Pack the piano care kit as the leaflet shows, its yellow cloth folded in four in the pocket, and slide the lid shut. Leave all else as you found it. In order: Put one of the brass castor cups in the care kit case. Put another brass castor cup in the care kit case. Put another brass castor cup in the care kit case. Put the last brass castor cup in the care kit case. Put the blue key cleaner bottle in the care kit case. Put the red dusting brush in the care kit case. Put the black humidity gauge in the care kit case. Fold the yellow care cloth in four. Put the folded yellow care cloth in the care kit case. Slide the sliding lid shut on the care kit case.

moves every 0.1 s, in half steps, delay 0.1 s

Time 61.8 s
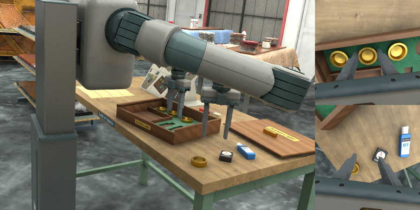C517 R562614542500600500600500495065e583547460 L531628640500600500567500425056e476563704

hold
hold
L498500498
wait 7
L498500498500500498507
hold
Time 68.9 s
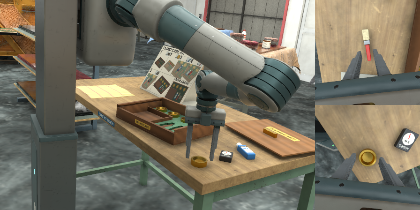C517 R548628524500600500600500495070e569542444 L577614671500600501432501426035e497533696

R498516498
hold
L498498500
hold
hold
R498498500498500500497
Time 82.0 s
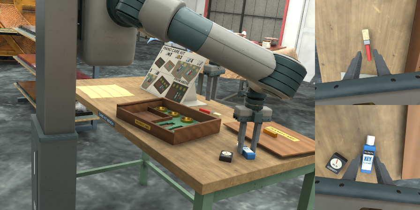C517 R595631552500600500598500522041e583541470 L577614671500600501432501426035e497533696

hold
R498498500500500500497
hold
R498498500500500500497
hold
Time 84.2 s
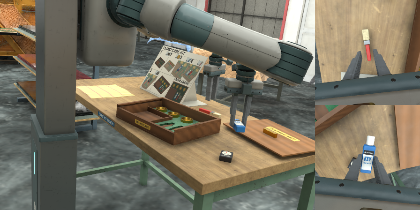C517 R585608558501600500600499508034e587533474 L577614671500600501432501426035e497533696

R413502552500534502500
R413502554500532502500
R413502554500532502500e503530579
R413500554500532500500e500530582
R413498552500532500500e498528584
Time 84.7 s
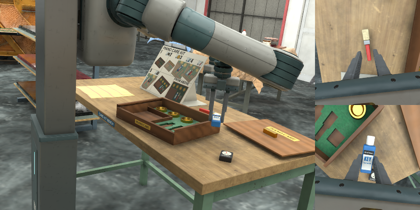C517 R565608571500600500598500480034e588540488 L577614671500600501432501426035e497533696

R413496552500532500500
R411496552500534500500
R411498554500534500500
R410498556502534500500
R413496554502532500500e479526594
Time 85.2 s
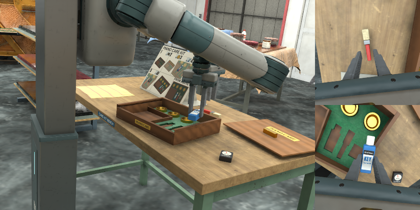C517 R547608583501600499590499456034e587547507 L577614671500600501432501426035e497533696

R413494552500532502500e483506597
R415496550500532502500e481500597
R417498550500532500500e481494597
R419504547500534500500e477494592
R425508545502532500500e472502582
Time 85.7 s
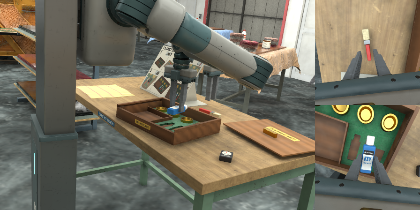C517 R528608595500600499577499436034e582550529 L577614671500600501432501426035e497533696

R438524534502524500500
R456542522502516500500
R477558508
R490562501
R498556498
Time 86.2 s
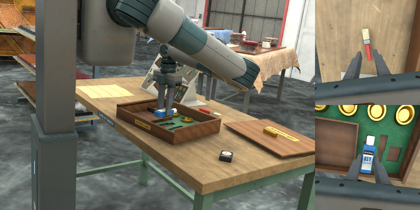C517 R518616601501600500566499425034e576554541 L577614671500600501432501426035e497533696

R498544498
R498526498
hold
hold
hold
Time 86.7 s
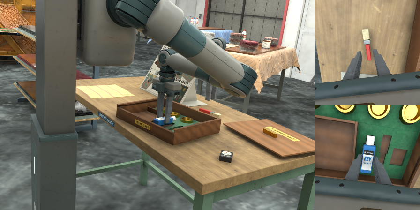C517 R518624601500600500566500425034e574559539 L577614671500600501432501426035e497533696

hold
hold
R500498496
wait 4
R500502498
R500506500
R498512500
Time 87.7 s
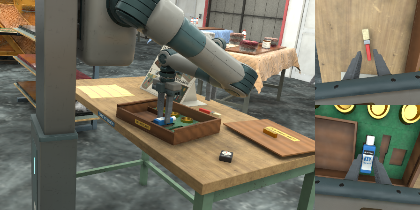C517 R518624601500600500566500425034e574559538 L577614671500600501432501426035e497533696

R498512500
R498514498
R498514498
R498514496
R498512496
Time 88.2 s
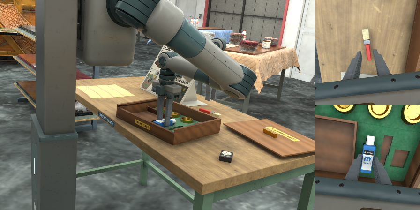C517 R518627601500600500567500425034e573561538 L577614671500600501432501426035e497533696

hold
hold
R498498498
hold
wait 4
R500498498500500500508
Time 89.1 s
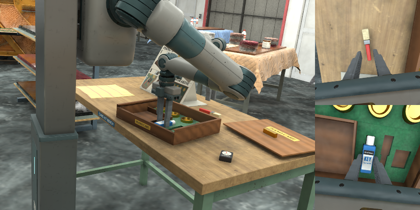C517 R518628601500600500566500425034e573562538 L577614671500600501432501426035e497533696

hold
hold
hold
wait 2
R498484498
R498468498
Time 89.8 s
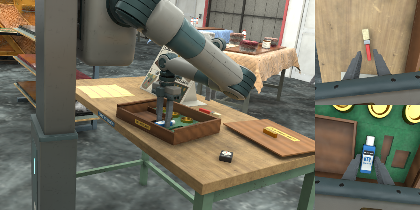C517 R518628601500600500566500425042e573561538 L577614671500600501432501426035e497533696

R498446498
R498432498
R500420496500498500500
R505422490500494500500
R516442479500482500500
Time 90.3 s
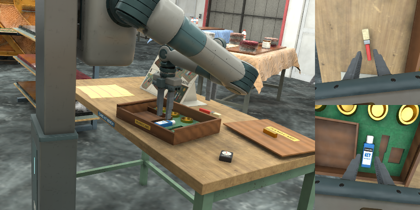C517 R518617601500600500567500425042e575557540 L577614671500600501432501426035e497533696

R527466466498470500500
R534486459498464500500
R536496455500460500500
R536498455500460500500
R538498455500460500500
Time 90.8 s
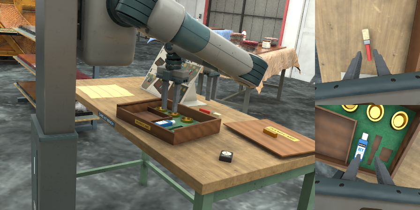C517 R523610595500600500580500440042e581549534 L577614671500600501432501426035e497533696

R536498455500460500500
R536500455498460500500
R536498455500458500500
R536498457500460500500e521466446
R536498459500460500500
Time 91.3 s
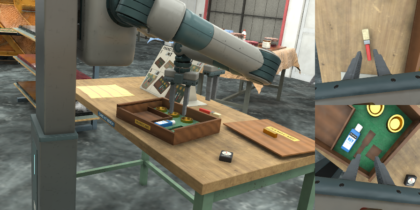C517 R532610586500600500595500468042e586544522 L577614671500600501432501426035e497533696

R536500459500460500500
R538500459500460500500
R538498457500460500500
R536498455500460500500
R536498455500460500500
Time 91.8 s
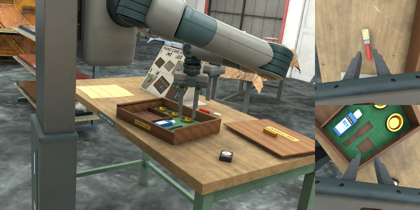C517 R539610578500600500600500495042e590537510 L577614671500600501432501426035e497533697

R536498457500460500500
R536498459498460500500
R534500459498460500500
R536498459500460498500
R536498457500460498500
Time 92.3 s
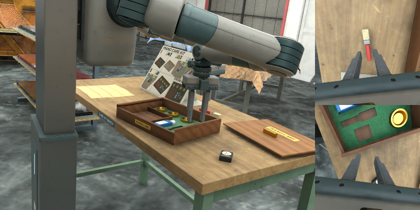C517 R548610568500600500596500528042e592531497 L577614671500600501432501426035e497533697

R536498455500460500500
R536498455500458500500
R538498457500458500500
R538498457500460500500e493472447
R538498459500460500500e493470449
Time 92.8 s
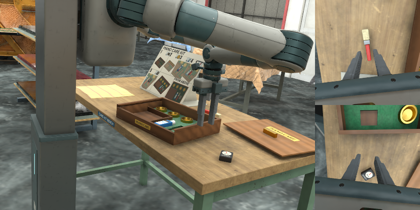C517 R556610560500600500585500553042e591526484 L577614671500600501432501426035e497533697

R538498459500460500500e493468451
R536498459500460500500e491474451
R536498459500460498500
R536498459500460498500
R536498459500460500500
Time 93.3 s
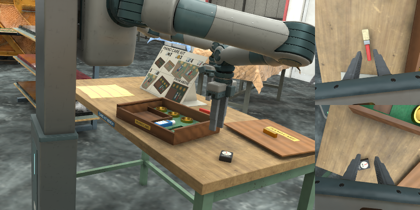C517 R565609551500600500562500578042e589520472 L577614671500600501432501426035e497533696

R536498459500460500500
R534502461500460500500
R530508463500462500500
R521526472498474500500
R512542483500486498500
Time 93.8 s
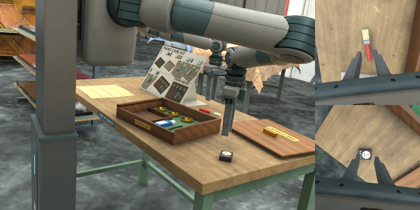C517 R573610542500600500536500593042e586517462 L577614671500600501432501426035e497533696

R503550492
R498544496
R498528498500500500500
hold
hold
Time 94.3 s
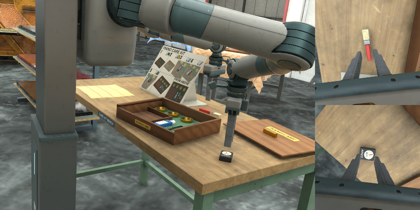C517 R575619540500600500530500595042e585521461 L577614671500600501432501426035e497533696

hold
hold
hold
R496498502
R496498504
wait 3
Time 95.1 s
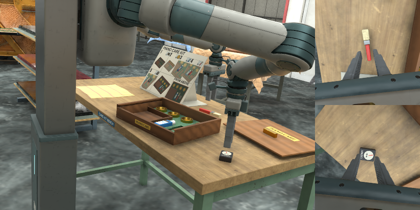C517 R574620540500600500530500595042e585521461 L577614671500600501432501426035e497533696

L496510500
L496526500
L496546500
L498558500
L498564502
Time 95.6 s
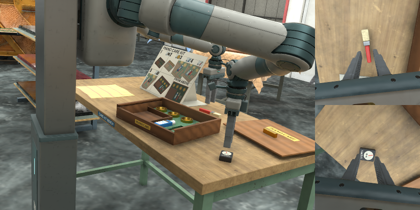C517 R574620540500600500530500595042e585521461 L577619671500600501432500426035e497535696

L498560502
L496550502
L498534500
L496520500
hold
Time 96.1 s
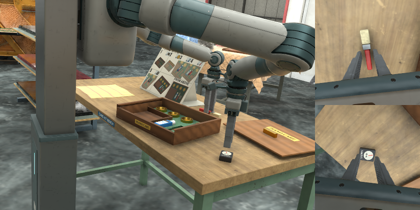C517 R574620540500600500530500595042e585521461 L577631671500600501432500426035e497542693

hold
hold
L498498500500500500497
hold
L498498498500500500497
hold
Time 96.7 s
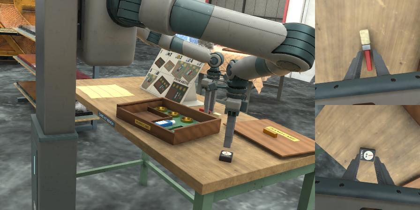C517 R574620540500600500530500595042e585521461 L577631671500600501432500426032e497542693

L498496500500500500497
hold
L498498500500500500497
L498498500
L498498500500500498497
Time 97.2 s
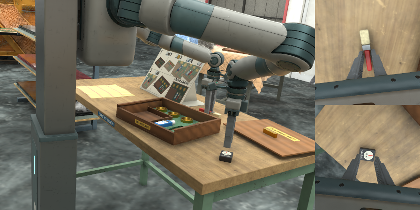C517 R574620540500600500530500595042e585521461 L577631671500600501432500426024e497542693

hold
L498498500500500500497
hold
L498498500500500500497
hold
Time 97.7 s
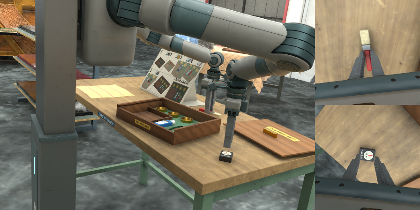C517 R574620540500600500530500595042e585521461 L577631671500600501432500426018e497542693

L498498500500500500497
hold
hold
L498498500500500500497
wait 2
L496484502
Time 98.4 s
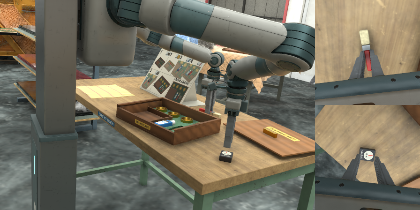C517 R574620540500600500530500595042e585521461 L577631671500600501432500426016e497542693

L496468502
L496450502
L496436498e501466512
L496424498e501460514
L496416496e501456514
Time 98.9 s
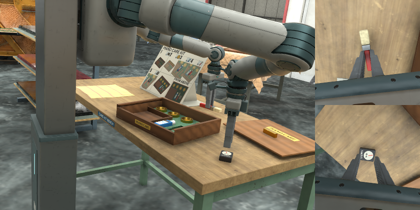C517 R574620540500600500530500595042e585521461 L577624671500600501432501426016e497539694

L493420489500496500500
L488430481500490500500
L475454464500480500500
L466474451500472500500
L459490440500468500500
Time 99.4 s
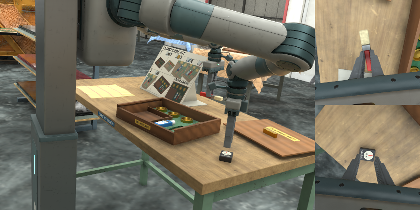C517 R574620540500600500530500595042e585521461 L574608667501600501438501422016e496531698

L458496436498466502500
L456498434498464502500
L456496434498464500500
L454498433500464500500e500512496
L454496433500464500500e505510494
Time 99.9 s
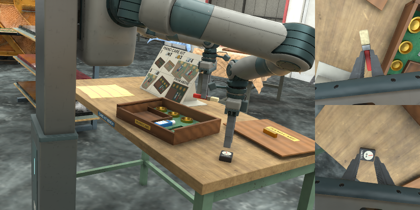C517 R574620540500600500530500595042e585521461 L566608654500600501458501409016e494534698

L456496432500464500500
L456496432498464500500
L456498434498464502500
L456498436498464502500
L458500434500464500500
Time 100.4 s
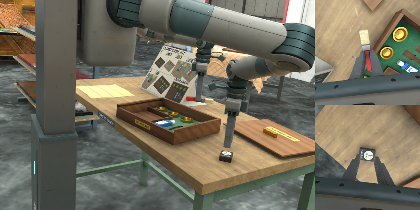C517 R574620540500600500530500595042e585522461 L556607638500600501487501401016e494537697

L458498432500464500500
L458498432500464500500
L456498436498464500500
L454498435498466500500
L454500435500466500500
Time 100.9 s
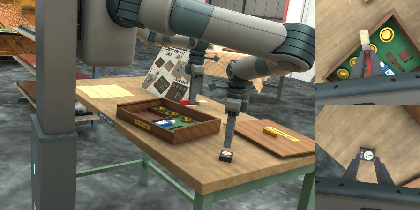C517 R574620540500600500530500595042e585521461 L548607624500600501514501401016e497543693

L454500433500464500500
L456500434500464500500
L454500435500464500500e521528466
L454500435500464502500e523524464
L452500435498464502500e529506467
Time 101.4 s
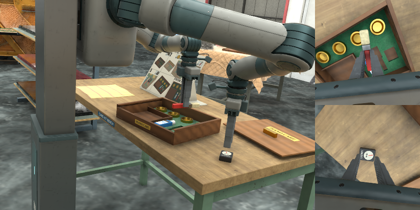C517 R575620540500600500530500595042e585521461 L538608610500600501540501408016e501549686

L454500435498464500500e533500467
L456502438498464500500e535496465
L457508440500466500500e535498465
L464526452500474500500e521512470
L475544467500484500500e504526476
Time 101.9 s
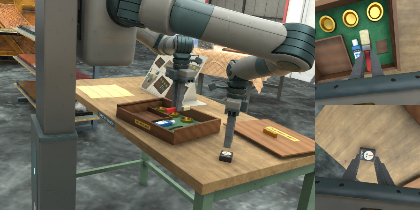C517 R574620540500600500530500595042e585521461 L529609596500600501563501422016e508550678

L486560483e487538489
L493564493e482534494
L496556500
L498544502
L498526502
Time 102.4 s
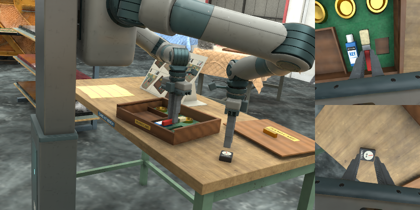C517 R574620540500600500530500595042e585521461 L527621593500600501566501425016e507557674

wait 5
L498498502
hold
hold
L496500502
L496506502
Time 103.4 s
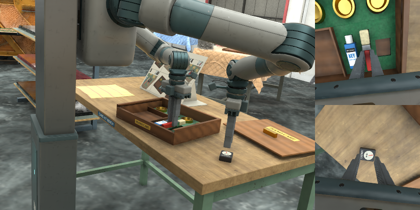C517 R575620540500600500530500595042e585521461 L527624593500600501566501425016e506558675

L496510502
L496512502
L496512500
L496514500
L498514500
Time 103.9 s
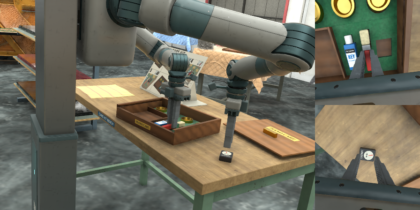C517 R574620540500600500530500595042e585521461 L527626593500600501566501425016e505560675

L498512502
L500510502
hold
hold
L498498502
hold
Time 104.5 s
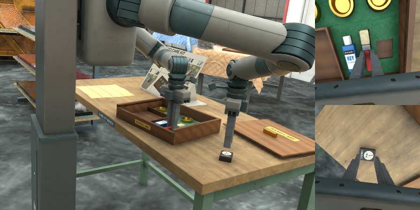C517 R574620540500600500530500595042e585521461 L527628593500600501566501425016e504561674

hold
hold
hold
hold
L498498500500500500507
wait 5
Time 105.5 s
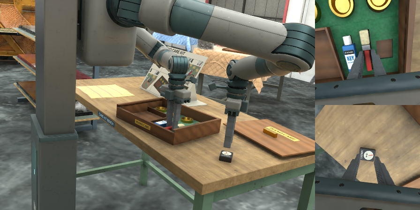C517 R575620540500600500530500595042e585521461 L527628593500600501566501425023e504561674

L498484502
L496466502
L498444502
L496430502
L498418502
L497414508500502500500
